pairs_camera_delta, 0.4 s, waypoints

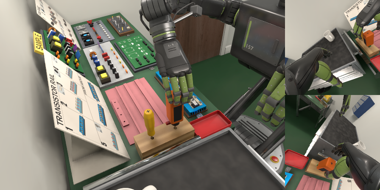R 100 -16 579, 10 73 68, 30 63 -72, 72, tips 15 4 124, 21 90 125, 4 91 125, -12 90 122, -27 92 108. L 273 8 406, 10 73 68, 87 -40 30, 96, tips 15 12 123, 21 -106 124, 4 -106 125, -13 -107 122, -28 -104 102. Base. Camera 1431, -10 -73 -68

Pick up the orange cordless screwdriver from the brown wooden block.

R: position x=+5 y=+42 z=+39 rotation rx=+0.0 ry=+0.1 rz=+0.0 grip=-1 thumb thumb_x=+0 thumb_y=+1 thumb_z=+0 index index_x=+0 index_y=-1 index_z=+0 middle middle_x=+0 middle_y=-2 middle_z=+0 ring ring_x=+0 ring_y=-1 ring_z=+0 little little_x=+0 little_y=+0 little_z=+1 | L: position x=+0 y=+0 z=+0 rotation rx=-0.1 ry=+0.0 rz=+0.0
